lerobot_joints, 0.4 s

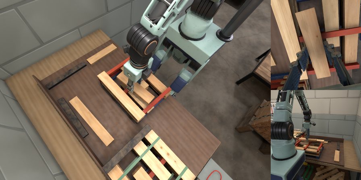R joints -12 24 -11 115 6 42 81, 459 21 974, -1 0 -100, -99 -11 1, 44. Torso joints 404. Base. Camera 686 197 1535, -34 -25 -91, -73 68 8
{"j1.pos": -12.0, "j2.pos": 24.2, "j3.pos": -10.8, "j4.pos": 115.0, "j5.pos": 6.5, "j6.pos": 42.1, "j7.pos": 81.1, "grip.pos": 32, "t1.pos": 403.9, "forward.pos": 0.0, "left.pos": 0.0, "turn_left.pos": 0.0}

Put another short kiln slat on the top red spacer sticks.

{"j1.pos": -15.4, "j2.pos": 25.1, "j3.pos": -11.4, "j4.pos": 114.2, "j5.pos": 7.7, "j6.pos": 41.8, "j7.pos": 88.7, "grip.pos": 25, "t1.pos": 403.9, "forward.pos": -0.2, "left.pos": 0.0, "turn_left.pos": 0.0}
